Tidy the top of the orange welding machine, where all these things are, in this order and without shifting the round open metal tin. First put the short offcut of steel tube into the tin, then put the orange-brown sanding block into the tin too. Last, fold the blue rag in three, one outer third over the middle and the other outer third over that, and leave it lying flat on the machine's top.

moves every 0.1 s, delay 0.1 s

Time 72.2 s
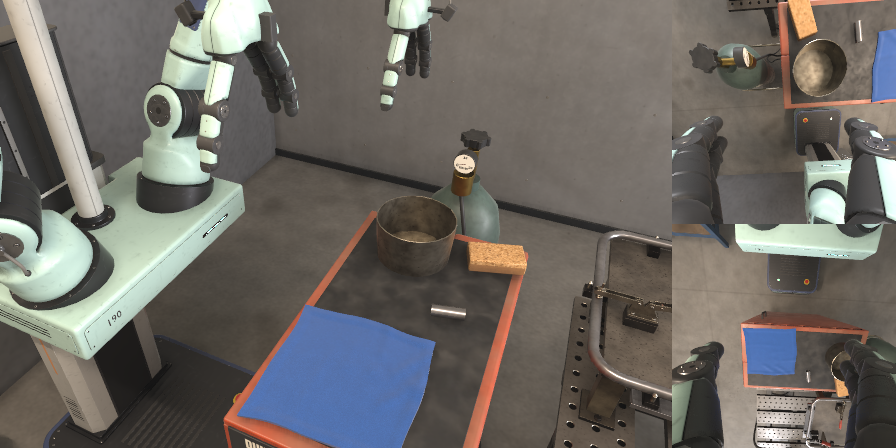C536 R468580410500600500541500591152t500408677i515590678m485590678e382525394 L530597493500600500458500409152t500592677i515409678m485409678e451531533

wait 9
L500501498
L502507489500499500500t500496500i500504500m500504500
L505515478500498500500t500493500i500508500m500508500
L508523466501497500500t500490500i500510500m500510500
L510528458501497500500t500489500i500510500m500510500
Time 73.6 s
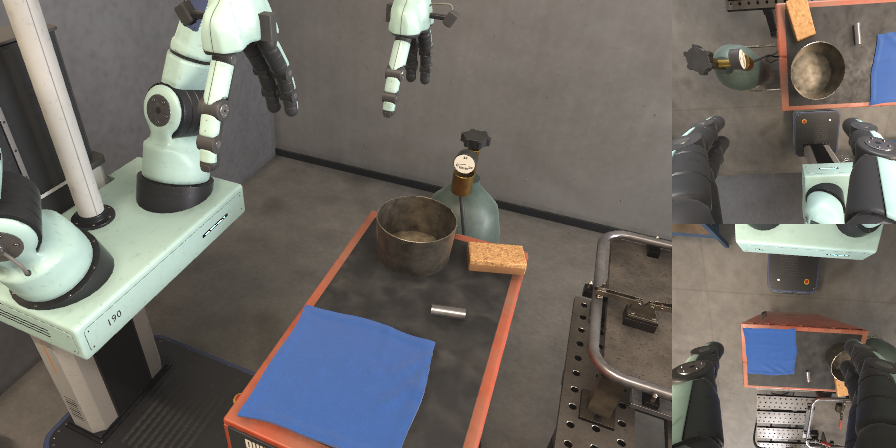C536 R468580410500600500541500591152t500408677i515590678m485590678e382525394 L532601487500600500460500408148t500587677i515416678m485416678e455532529

L510531454500497500500t500491500i500510500m500510500
L510531454500497499500t500493500i500511500m500511500
L510531453500496499500t500494500i500511500m500511500
L510530453499496499500t500494500i500511500m500511500
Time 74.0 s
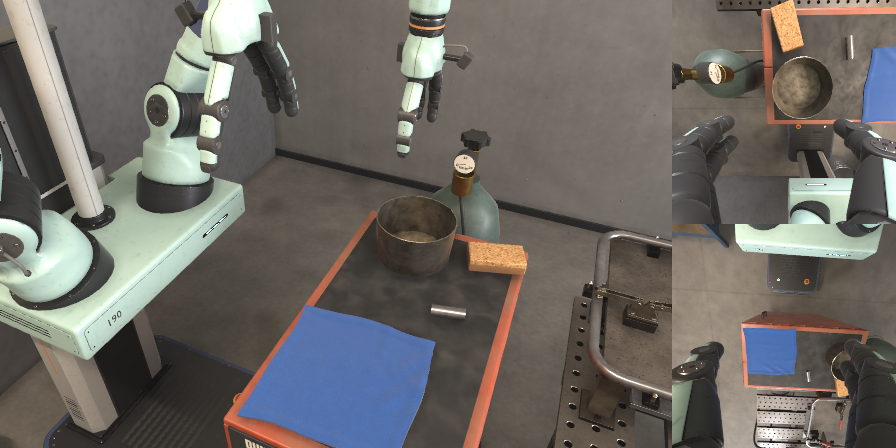C536 R468580410500600500541500591152t500408677i515590678m485590678e382525394 L536614468499600502464501407124t500575677i515428678m485428678e466537517

L510531453499496499500t500493500i500511500m500511500
L511531454500497499500t500493500i500511500m500511500
L511531453500497499500t500492500i500511500m500511500
L511531453500497499500t500492500i500511500m500511500
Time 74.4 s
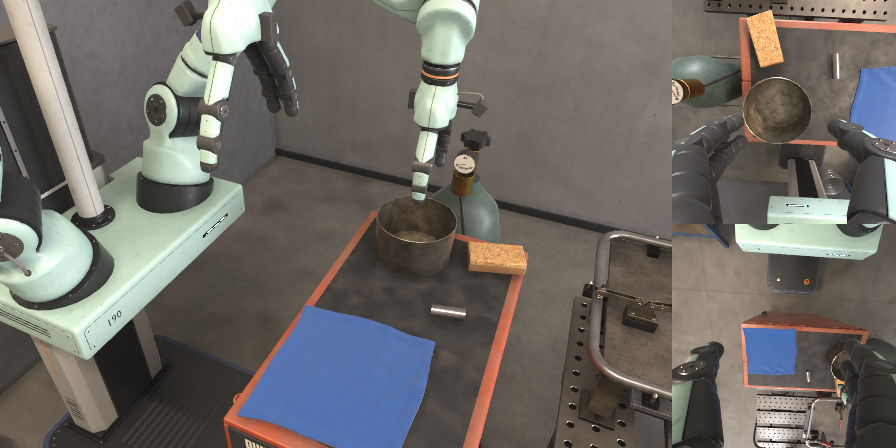C536 R468580410500600500541500591152t500408677i515590678m485590678e382525394 L540627448499600502470502405103t500567677i515442678m485442678e475546502

L511531453499496499500t500491500i500512498m500512498
L511531453499496499500t500491500i500512493m500512493
L511531454500496499500t500491499i500512488m500512488
L510532455500497499500t500491500i500511485m500511485
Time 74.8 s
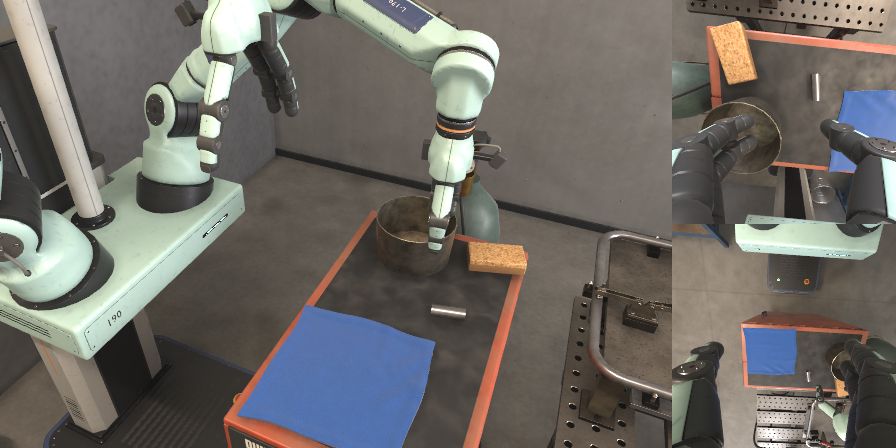C536 R468580410500600500541500591152t500408677i515590678m485590678e382525394 L545640429499600503475502403077t500557677i515457674m485457674e482558485

L509536461500497499500t500491497i500510488m500510488
L508539469499498499500t500490492i500503493m500503493
L505535481t500489488i500503498m500503498e510523487
L503527492499499499500t500490485i500503500m500503500e507513497
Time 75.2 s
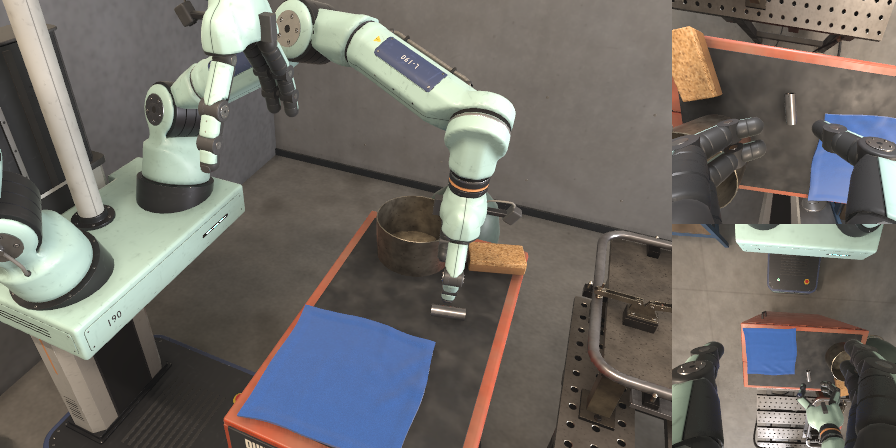C536 R468580410500600500541500591152t500408677i515590678m485590678e382525394 L547653415499600504478503402056t500546674i515467661m485467661e486569474

L502515499t500490489i500503500m500503500e504505502
Lt500493497
Lt500497502i500505498m500505498
L500499500t500503500i500501500m500501500
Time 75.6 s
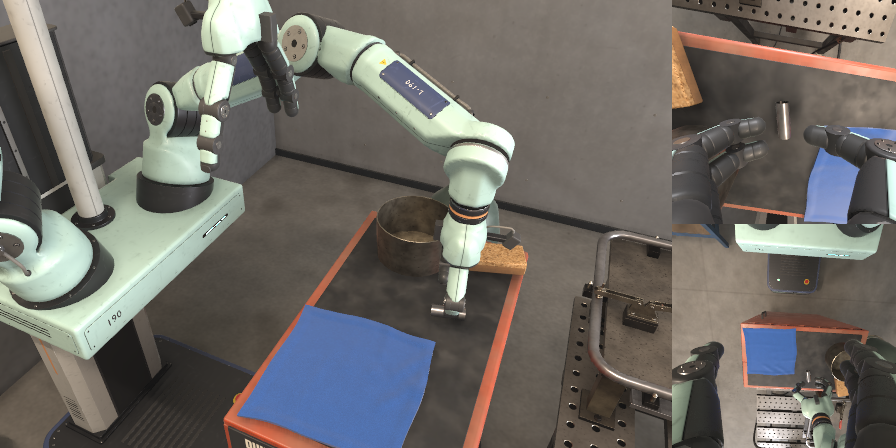C536 R468580410500600500541500591152t500408677i515590678m485590678e382525394 L548661413500600503479503402041t500533660i515470660m485470660e488573473

Lt500500497
Lt500498497
L500506501500502500500
L500516502500504500500t500497499i500501499m500501499
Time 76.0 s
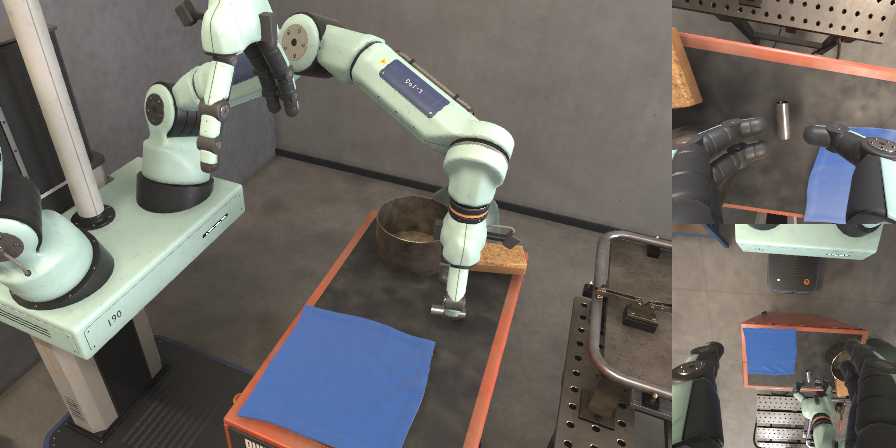C536 R468580410500600500541500591152t500408677i515590678m485590678e382525394 L548661412500600503479503402039t500533659i515471660m485471660e488573473

L499523503500505500500t500499500i500499500m500499500
L500524502
L500521501500502499500
L500518500
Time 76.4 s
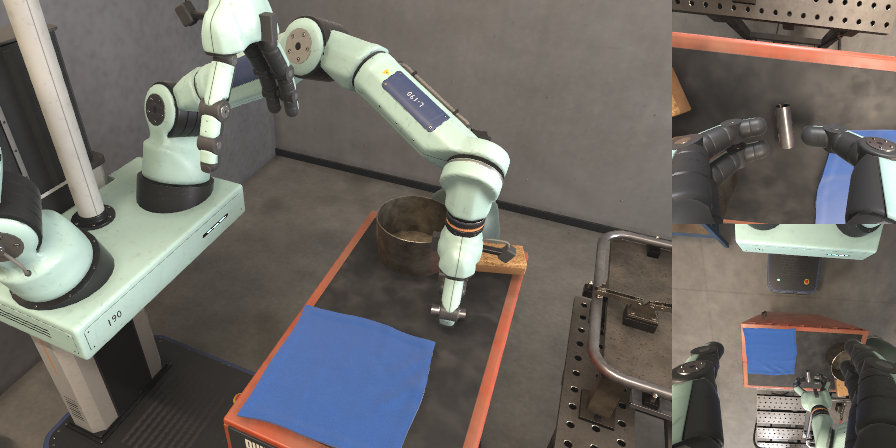C536 R468580410500600500541500591152t500408677i515590678m485590678e382525394 L548670413500600503474503404038t500531658i515471660m485471660e490576473

L500513500
hold
hold
hold
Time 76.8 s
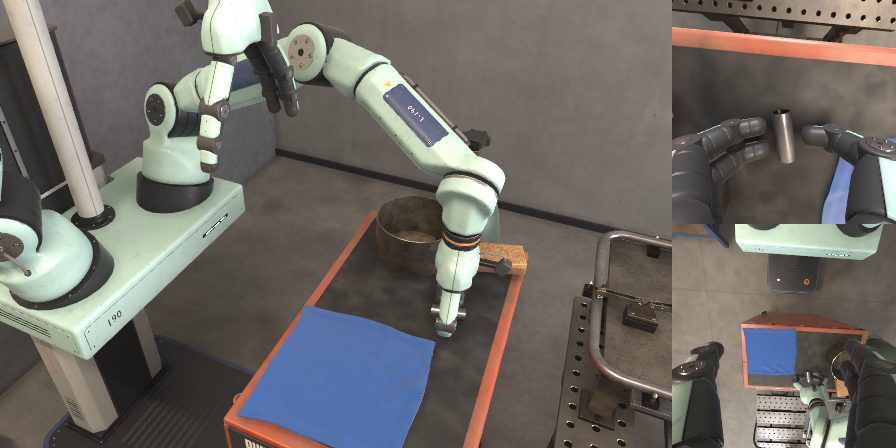C536 R468580410500600500541500591152t500408677i515590678m485590678e382525394 L548675413501600503473503404038t500531658i515470660m485470660e490577473

hold
L500500500t500498500i500502500m500502500
Lt500495500i500505500m500505500
Lt500495500
Lt500496500i500505500m500505500
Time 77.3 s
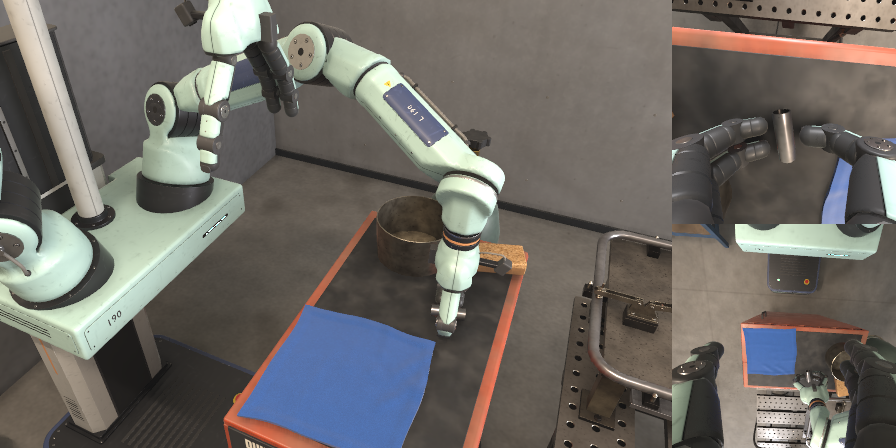C536 R468580410500600500541500591152t500408677i515590678m485590678e382525394 L548675413501600503473503404033t500529658i515473660m485473660e490577473

Lt500497500i500505500m500505500
Li500505500m500505500
Lt500497500i500505500m500505500
Lt500497500i500505500m500505500
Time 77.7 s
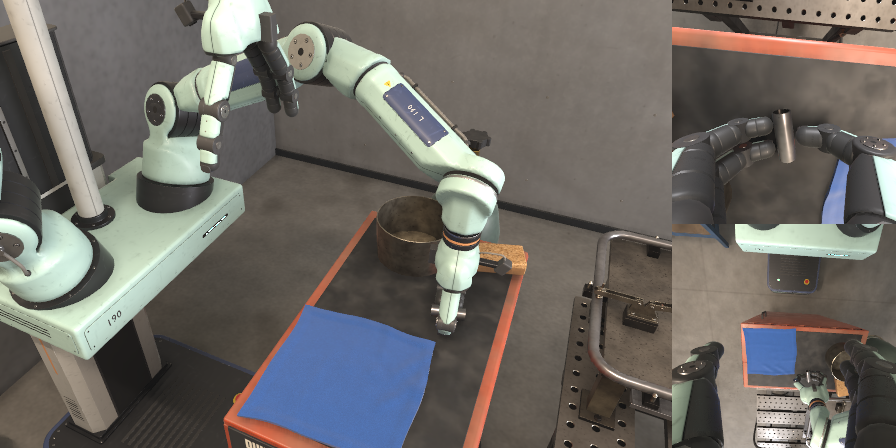C536 R468580410500600500541500591152t500408677i515590678m485590678e382525394 L548675413501600503473503404024t500525659i515479660m485479660e490577473

Lt500496500i500505500m500505500
Lt500501500i500500499m500505500
Lt500500499i500501499m500500499
Lt500498498i500502498m500501498
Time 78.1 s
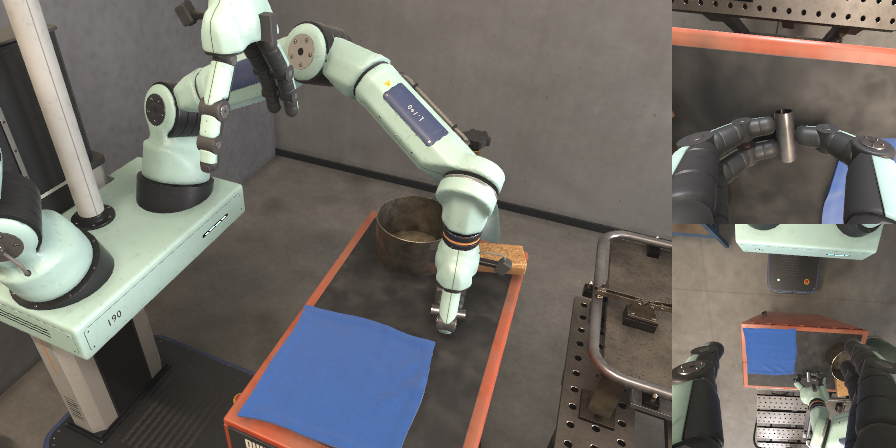C536 R468580410500600500541500591152t500408677i515590678m485590678e382525394 L548675413501600503473503404019t500524659i515481660m485483661e490577473

Lt500495498i500504499m500501499
L500495500m500502499
L500490500m500503499
L500486500t500496499i500504499m500504499
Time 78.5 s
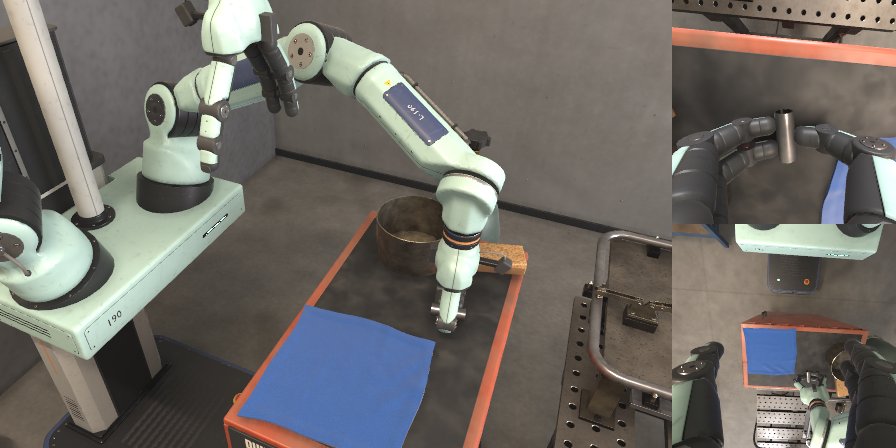C536 R468580410500600500541500591152t500408677i515590678m485590678e382525394 L548673413501600503473503404018t500523658i515482660m485482660e490577473

L499483501
L499471505498498500500
L498458509496497500500
L496450514494496500500
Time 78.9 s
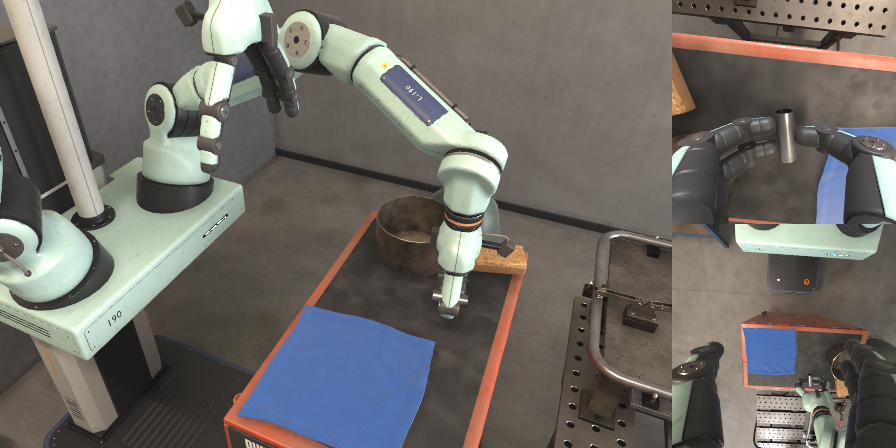C536 R468580410500600500541500591152t500408677i515590678m485590678e382525394 L548661415501600500475500403018t500523659i515482660m485483660e487569477

L495449517493495500500
L495456524491492499500e488465543
L493466530489490499500e487465553
L492478535486489500500
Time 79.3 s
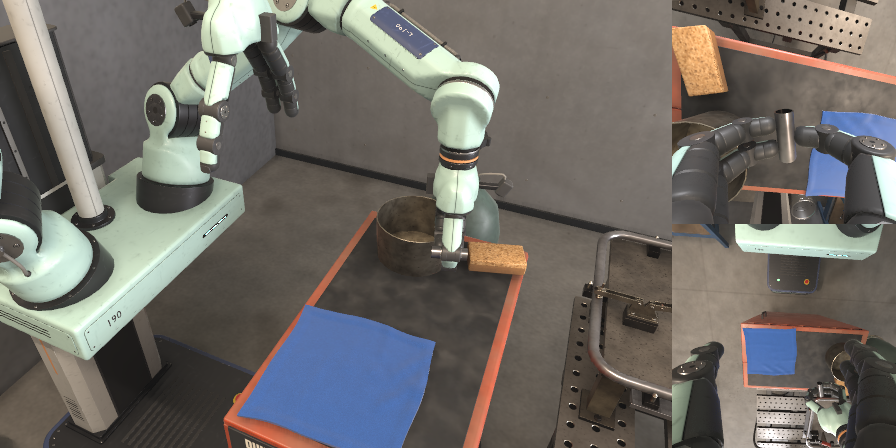C536 R468580410500600500541500591152t500408677i515590678m485590678e382525394 L546645423503599489484490402018t500523659i515482660m485483660e483558489

L491488536485488501500
L491497537485488502500
L491502537485489502500
L492505536485489502500
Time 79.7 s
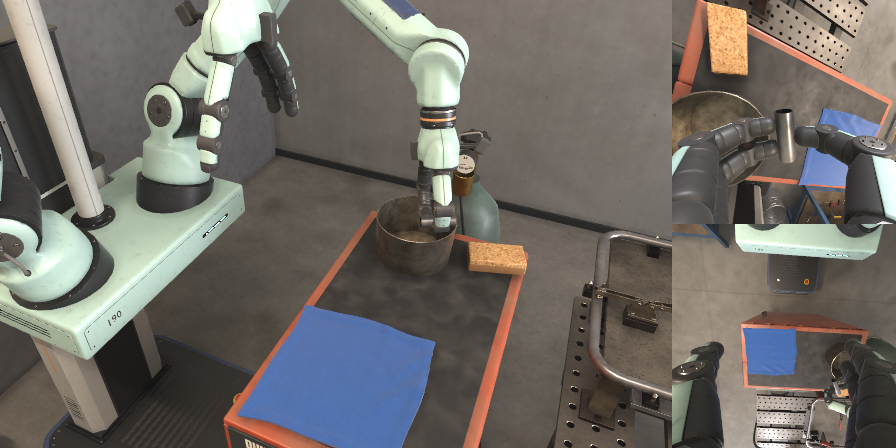C536 R468580410500600500541500591152t500408677i515590678m485590678e382525394 L542640437506595470500469405018t500523659i515482660m485483660e477546512

L492507534485490503500
L493508527488492503500
L496508520492494502500
L498505511495497501500
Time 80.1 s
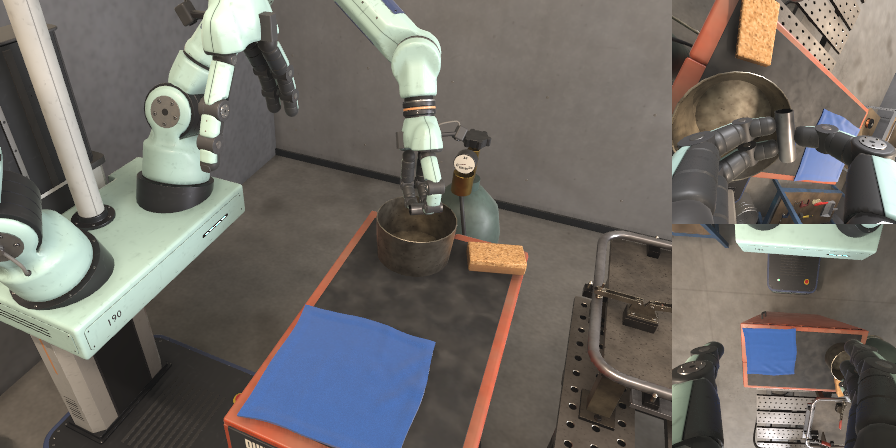C536 R468580410500600500541500591152t500408677i515590678m485590678e382525394 L539643449509588453514452413018t500523659i515482660m485483660e471542530

hold
hold
hold
L499510499
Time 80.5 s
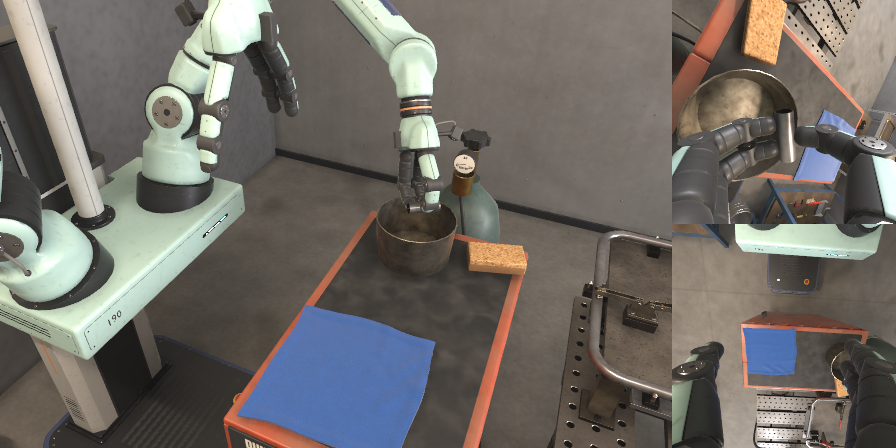C536 R468580410500600500541500591152t500408677i515590678m485590678e382525394 L539644451509586451516450415018t500523659i515482660m485483660e470542533

L499520500
L500528500
L500529500
L499530500
